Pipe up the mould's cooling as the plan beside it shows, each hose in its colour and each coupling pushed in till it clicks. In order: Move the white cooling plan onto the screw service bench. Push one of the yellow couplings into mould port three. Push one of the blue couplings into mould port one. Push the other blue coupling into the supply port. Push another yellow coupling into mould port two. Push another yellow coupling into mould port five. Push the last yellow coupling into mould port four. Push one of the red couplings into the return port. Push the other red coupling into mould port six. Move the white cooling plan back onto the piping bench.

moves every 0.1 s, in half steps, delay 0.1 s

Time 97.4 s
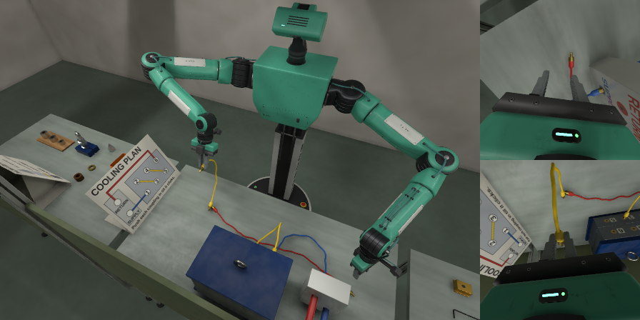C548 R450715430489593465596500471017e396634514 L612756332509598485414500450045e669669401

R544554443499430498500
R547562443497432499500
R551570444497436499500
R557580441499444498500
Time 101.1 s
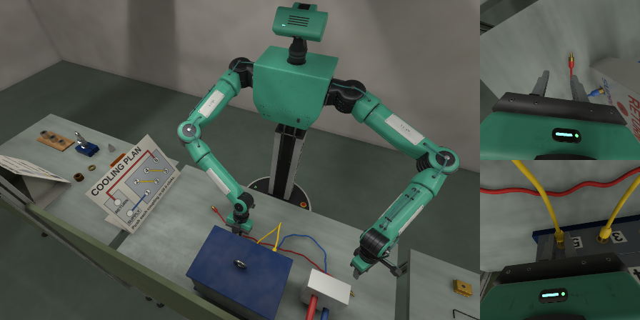C548 R486769370483592464591501458017e438677451 L612756332509598485414500450045e669669401

R491498484
R491498484
R490498483
R489498481
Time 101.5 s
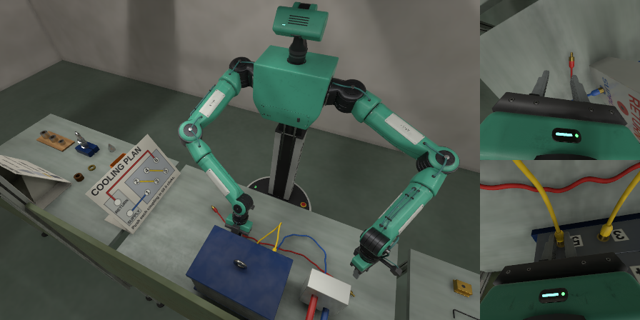C548 R485769368483592465591501459017e439677450 L612756332509598484414500450045e669669401

hold
L498498501
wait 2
R496498495
R499498503
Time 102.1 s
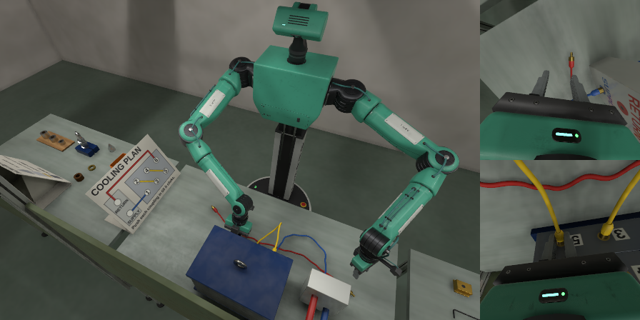C548 R485769368483592465591501458017e439677450 L612756332509598484414500450045e669669401

R502498508
R503498512
hold
hold
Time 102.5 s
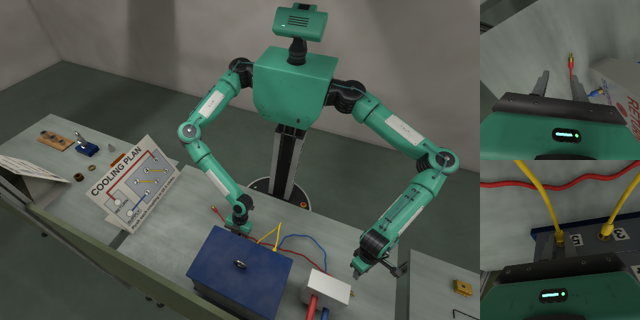C548 R485769368483591463591500458017e438677450 L611756331509598485414500450045e669669401

R500496504500500500500
hold
hold
hold
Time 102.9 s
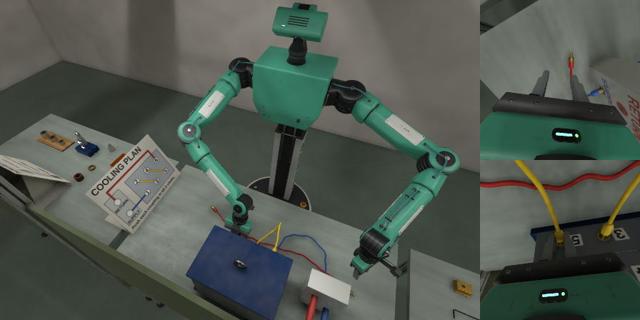C548 R485769368483591463591500459017e438677450 L612756332509598485414500450045e669669401

R499498503
hold
hold
hold
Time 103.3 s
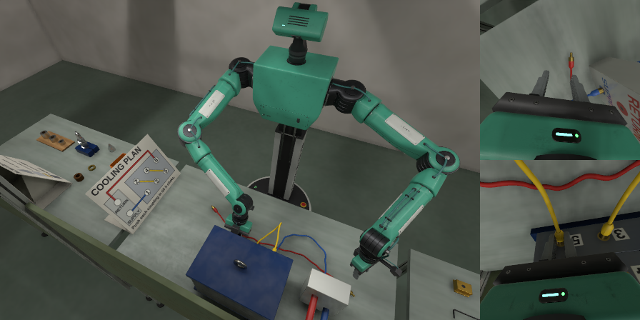C548 R485769368483591463591500459017e438677450 L612756332509598485414500450045e669669401

R499498503500500500518
hold
hold
hold
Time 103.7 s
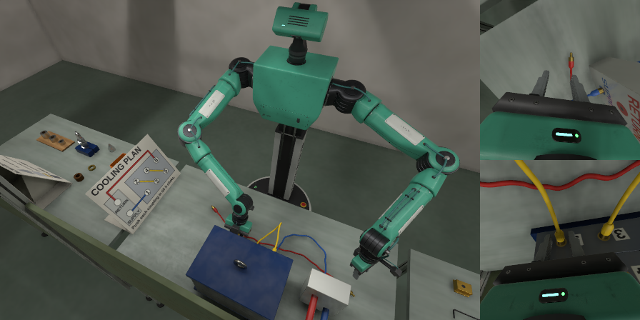C548 R485769368483591463591501459035e438677450 L612756332509598485414500450045e669669401

hold
R502480519
R507452543
R503442573500510500500
R490454599502524499500
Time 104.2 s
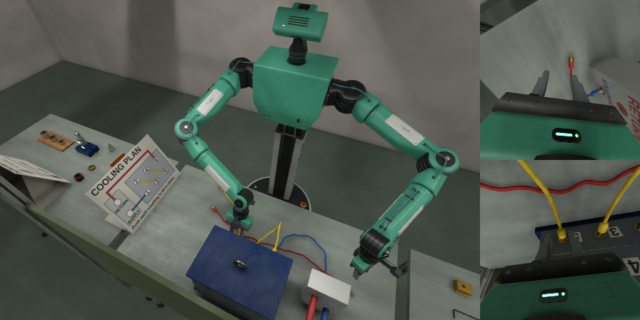C548 R486762376482591464590500456035e433672453 L612756332509598485414500450045e669669401

R481474603502540499500
R477490590502556499504
R478502578502566499500
R479508574503570501500
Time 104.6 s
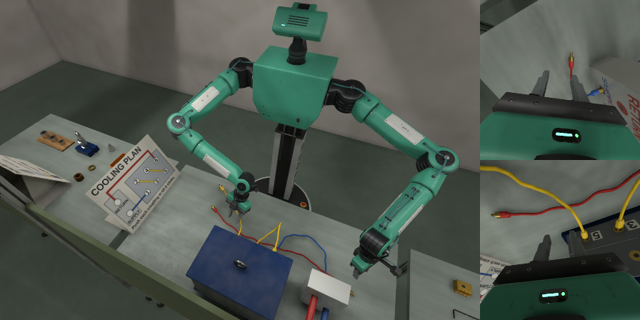C548 R482759395471592473568500426039e426673459 L612756332509598485414500450045e669669401

R477508574501570502500
R477506574500570500500
R477506574500570500500
R477508574502568499503
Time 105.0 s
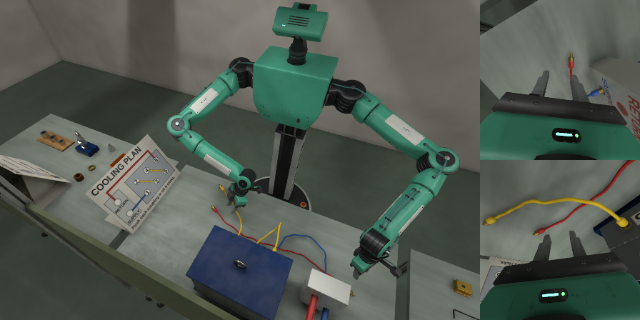C548 R477761410462592491522499402039e424680464 L612756332509598485414500450045e669669401

R479508574502568499500
R478506572500568500500
R479508574501568502500
R479510574500568500504
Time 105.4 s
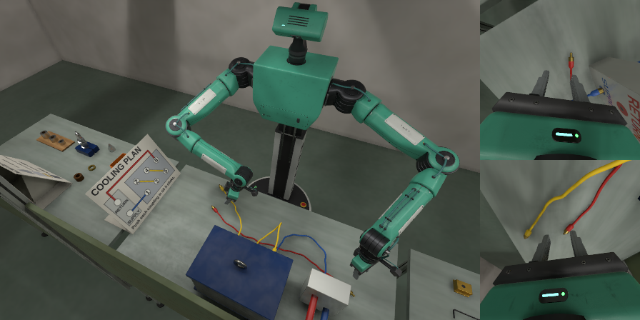C548 R473763426463592511472500404042e420686472 L612756332509598485414500450045e669669401

R480512571500568500500
R480514571500566500500
R481516568500560500500
R482520566500552500500
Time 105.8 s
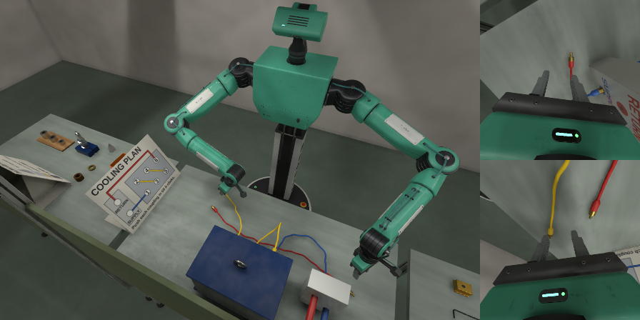C548 R469766440473593526430500428046e414691484 L612756332509598485414500450045e669669401

R484522562500538500500
R486522555500522500500
R489516538
R493506519500502500500
